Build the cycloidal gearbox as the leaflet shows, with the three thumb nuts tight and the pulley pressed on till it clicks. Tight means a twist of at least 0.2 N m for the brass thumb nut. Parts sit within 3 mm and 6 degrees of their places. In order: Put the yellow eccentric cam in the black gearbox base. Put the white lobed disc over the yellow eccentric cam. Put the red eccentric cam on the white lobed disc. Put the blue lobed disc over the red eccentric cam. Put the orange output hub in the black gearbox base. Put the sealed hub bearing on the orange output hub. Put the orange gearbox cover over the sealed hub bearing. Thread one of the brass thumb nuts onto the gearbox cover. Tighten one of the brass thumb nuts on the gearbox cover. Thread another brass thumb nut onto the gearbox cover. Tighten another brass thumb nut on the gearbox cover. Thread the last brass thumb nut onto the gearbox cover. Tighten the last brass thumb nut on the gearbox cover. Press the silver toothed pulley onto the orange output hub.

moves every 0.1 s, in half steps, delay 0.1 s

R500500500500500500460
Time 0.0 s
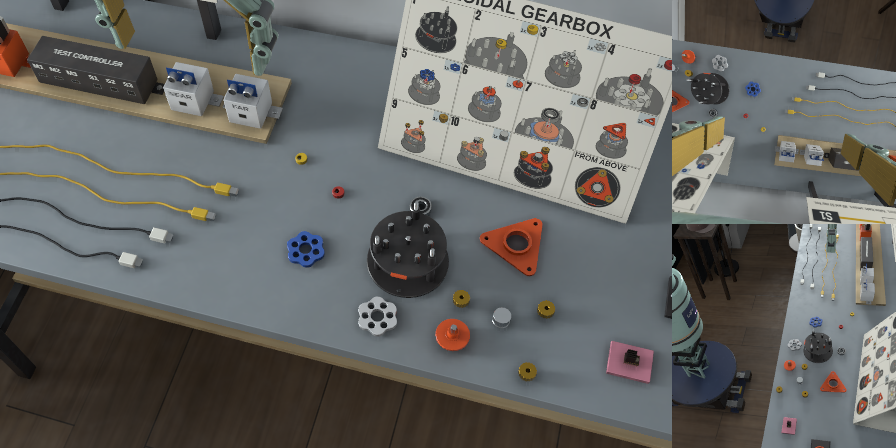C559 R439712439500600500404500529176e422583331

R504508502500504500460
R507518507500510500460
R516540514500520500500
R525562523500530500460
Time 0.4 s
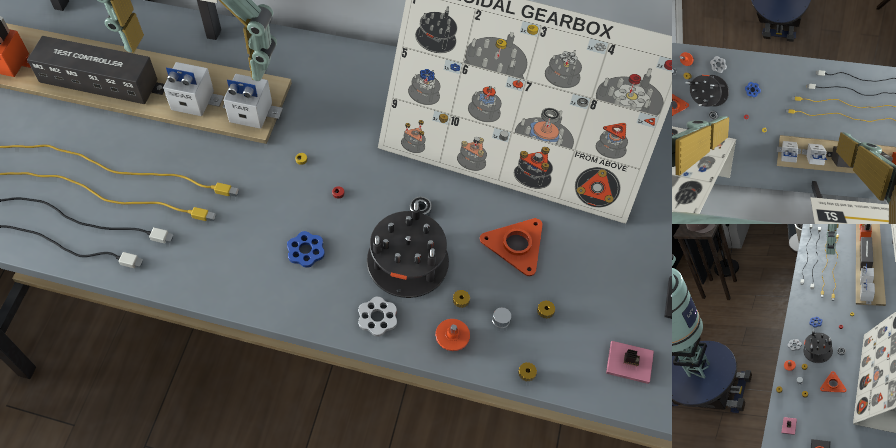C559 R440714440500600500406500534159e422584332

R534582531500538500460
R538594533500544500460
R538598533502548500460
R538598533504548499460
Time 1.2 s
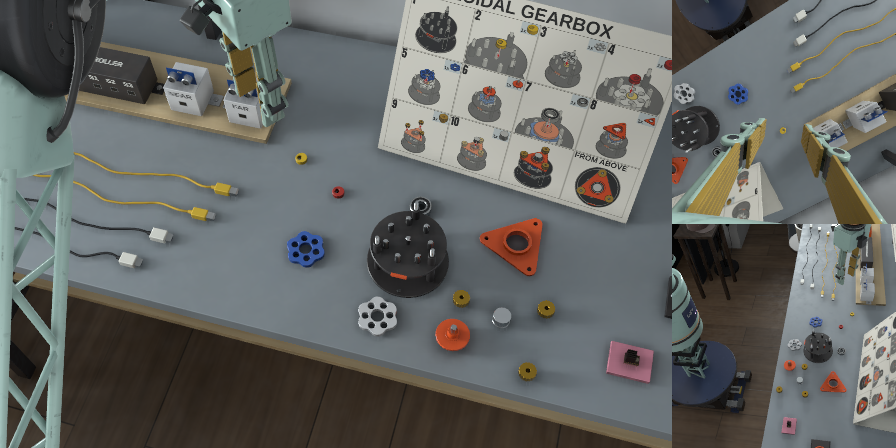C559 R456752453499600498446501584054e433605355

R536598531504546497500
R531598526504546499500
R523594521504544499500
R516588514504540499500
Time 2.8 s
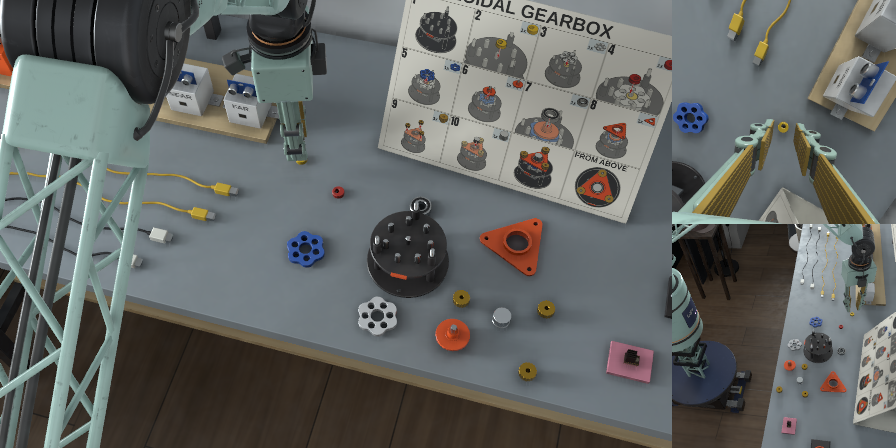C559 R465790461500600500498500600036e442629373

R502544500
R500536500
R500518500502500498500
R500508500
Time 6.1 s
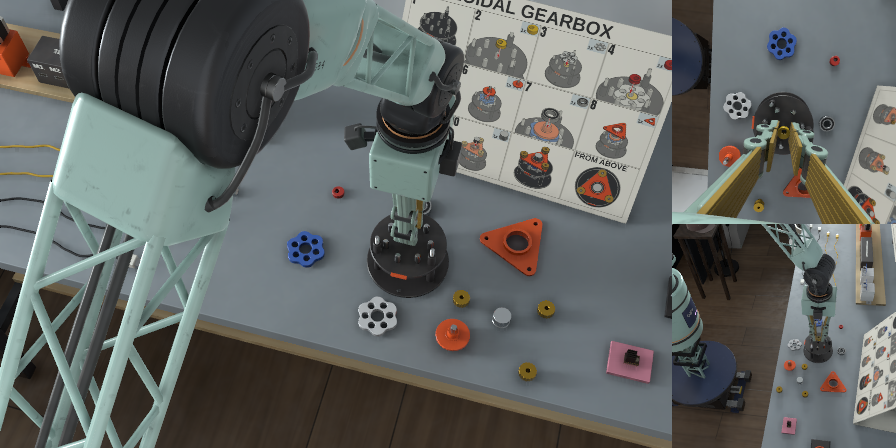C559 R508777411499600500531500595019e468605342

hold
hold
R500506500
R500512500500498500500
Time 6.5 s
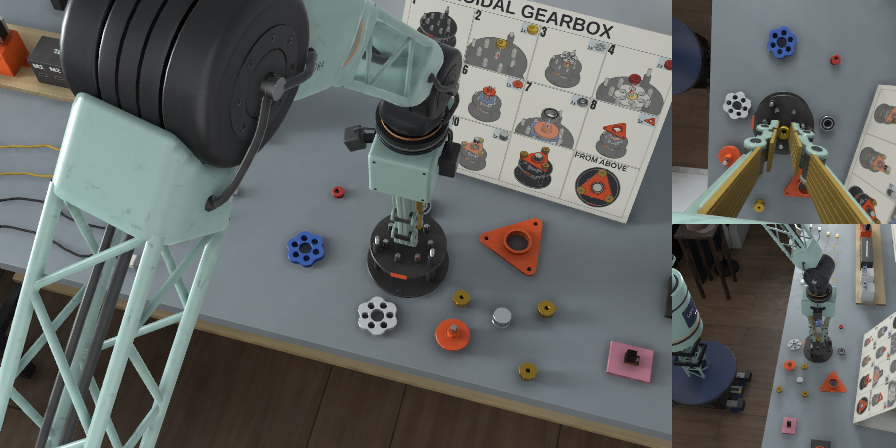C559 R508777411500600500531500595019e467605342

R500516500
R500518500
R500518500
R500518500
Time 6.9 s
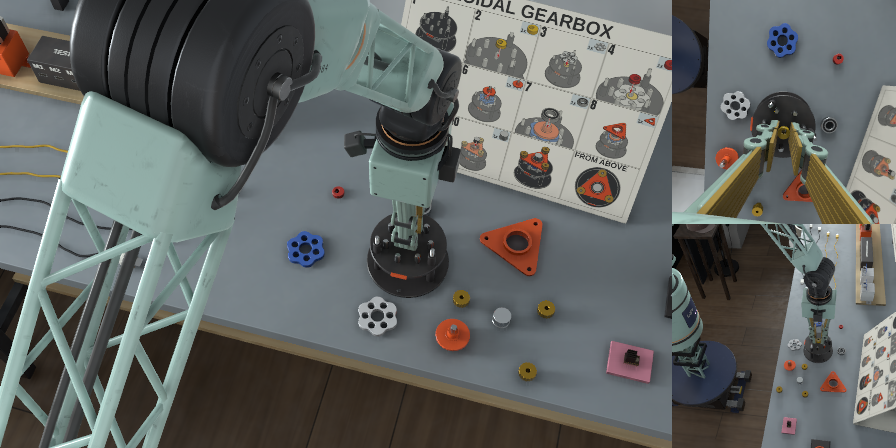C559 R508780411500600500530500595019e468607343

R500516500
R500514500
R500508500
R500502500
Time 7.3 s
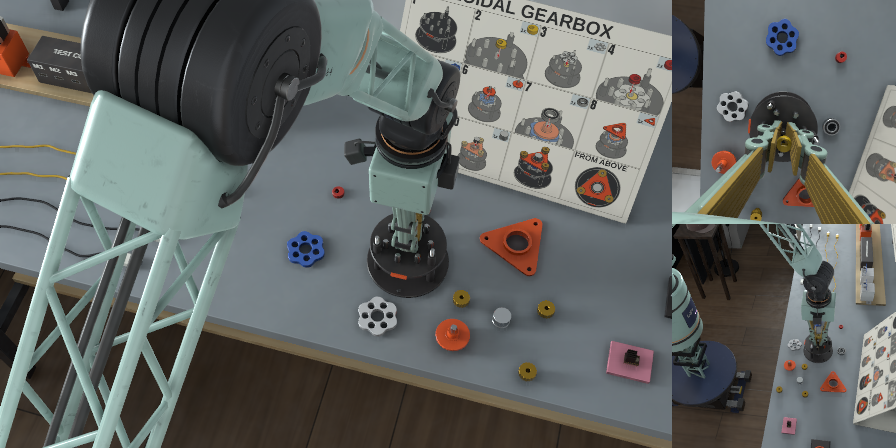C559 R508784411500600501530499595014e469609345

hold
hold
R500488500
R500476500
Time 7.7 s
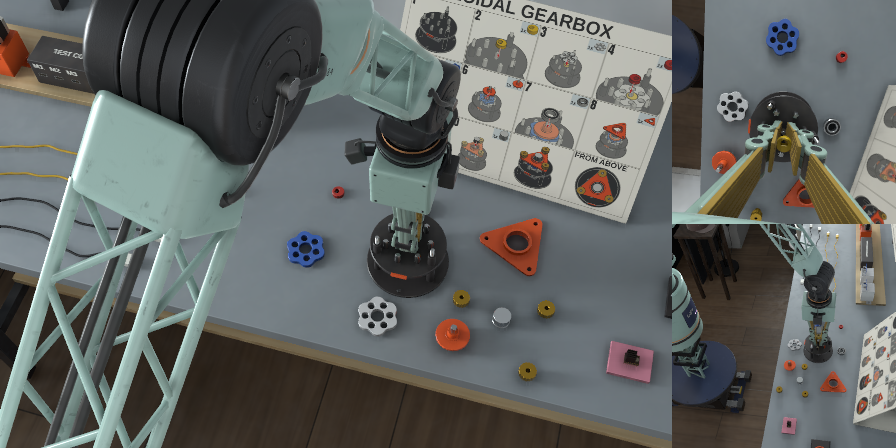C559 R508784411500600500530500595014e469609345

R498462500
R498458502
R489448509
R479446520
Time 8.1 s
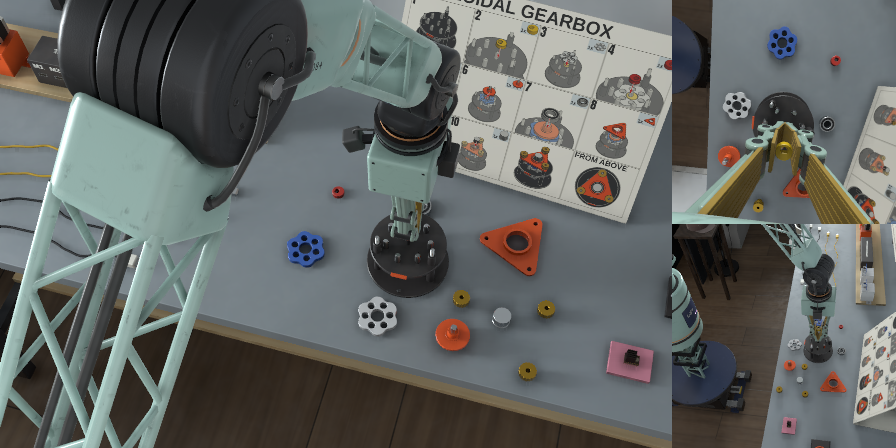C559 R508776411500600501530499595011e467605342

R459464537
R443494551
R434528562
R432552560
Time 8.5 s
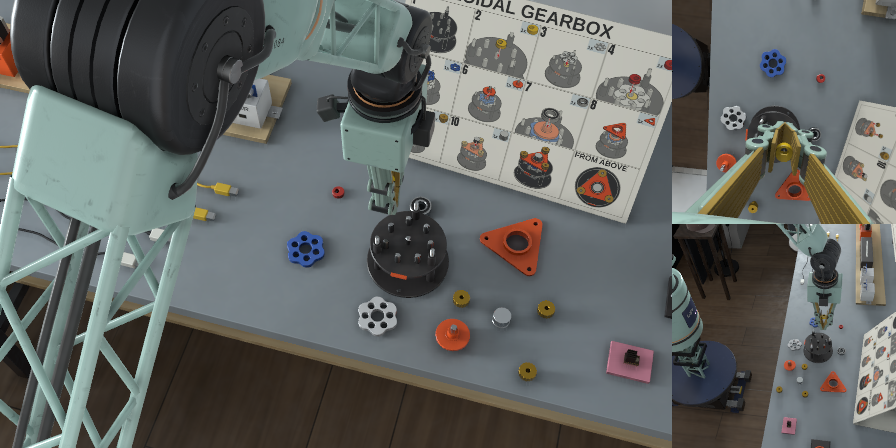C559 R498770419500600500531500595011e461602343

R445572551
R459584535
R475588521
R486584512
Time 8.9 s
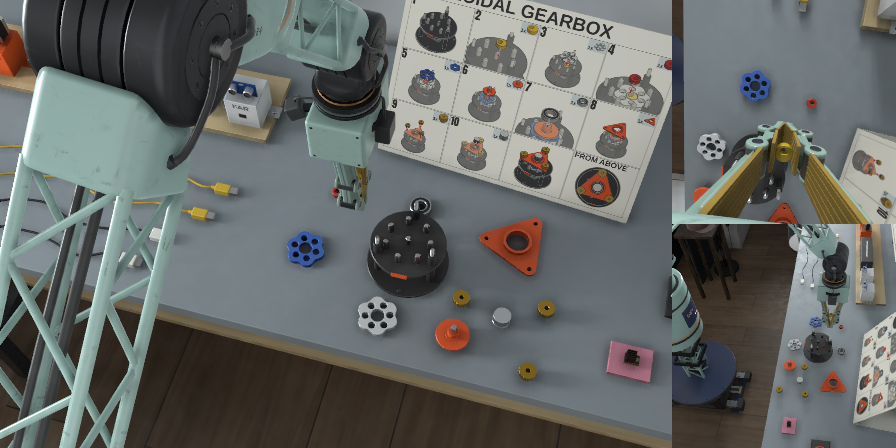C559 R488786429500600499530501595011e456612355

R495564505
R498542502504500501507
R500518500
R500506498500500500510
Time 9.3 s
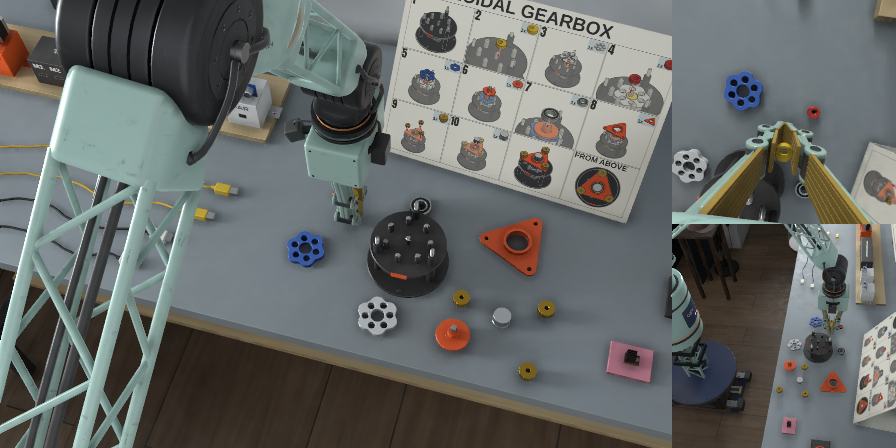C559 R486797430500600500530500595011e458621362

hold
R500500500500500500500
hold
hold
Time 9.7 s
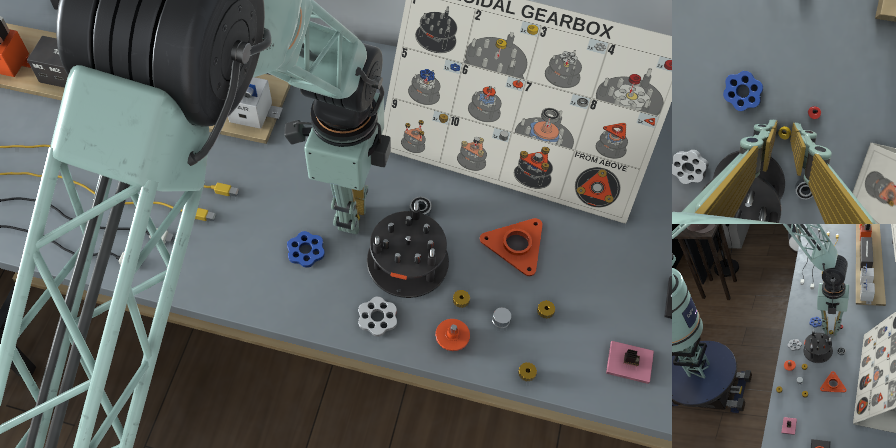C559 R486798430500600500531500595026e458621362

hold
hold
R500500500500500500495
hold
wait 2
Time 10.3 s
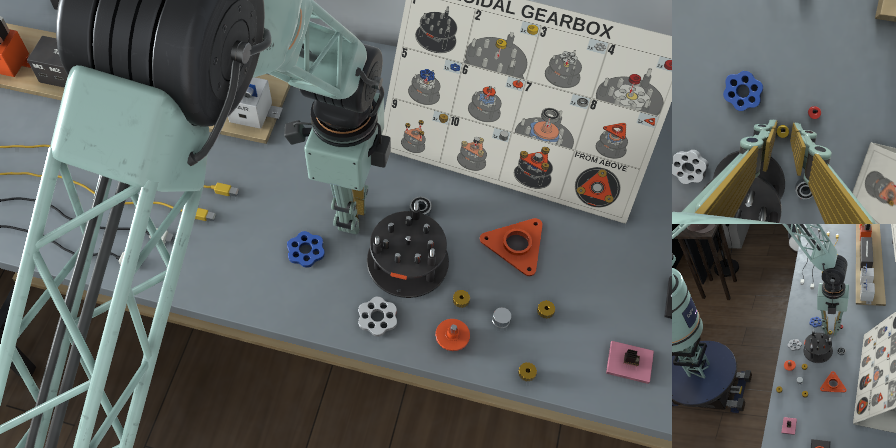C559 R486798430500600500531500595023e458621362

hold
R500500500500500500503
hold
hold
hold
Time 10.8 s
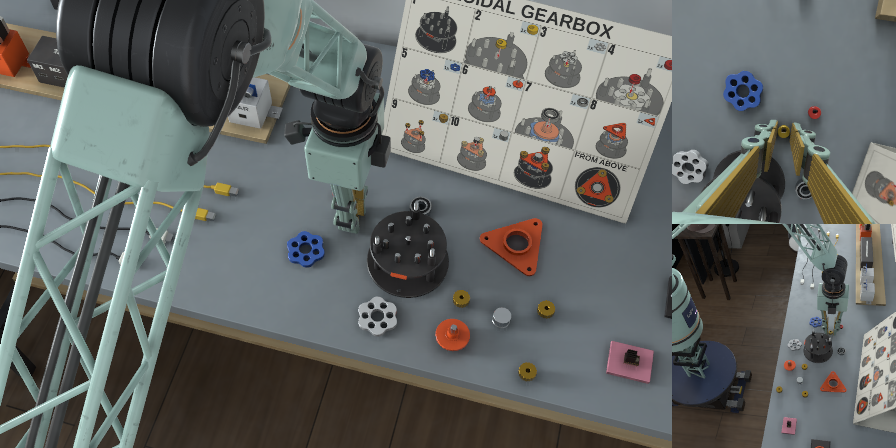C559 R486798430500600500531500595024e458621362

hold
hold
R496500501
R492500503500500500476
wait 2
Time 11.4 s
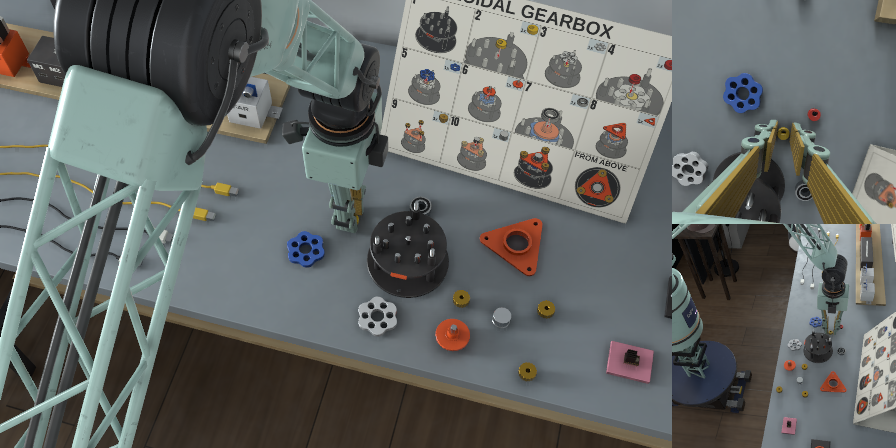C559 R485798430500600500530500595019e458621362

hold
hold
R500490500
R500474498
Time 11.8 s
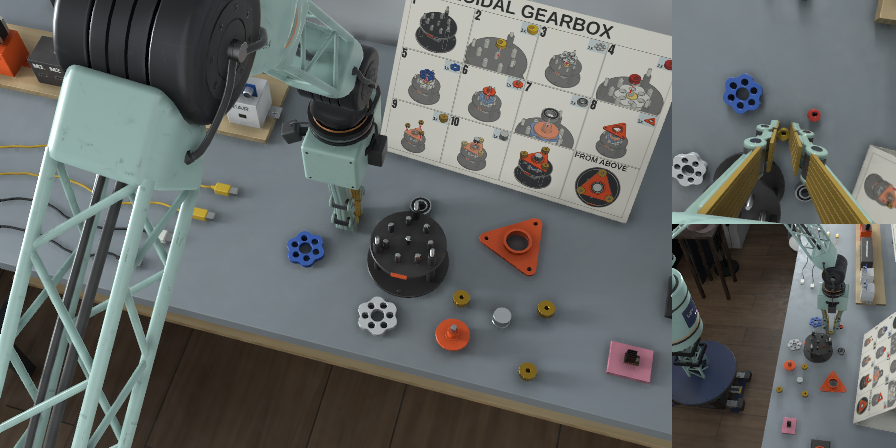C559 R485798430500600500531500595019e457621362

R505448495
R511426489
R525414479
R538414469
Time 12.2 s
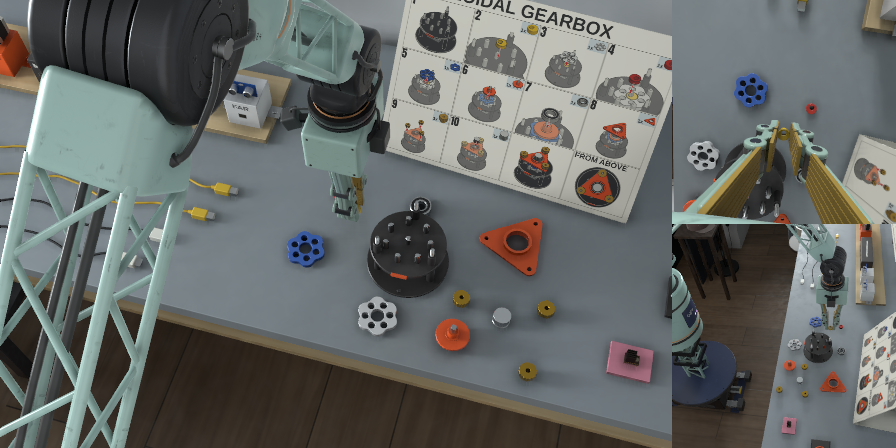C559 R487786429500600501530499595019e456614357

R552426454
R561440445
R564462442
R561484447
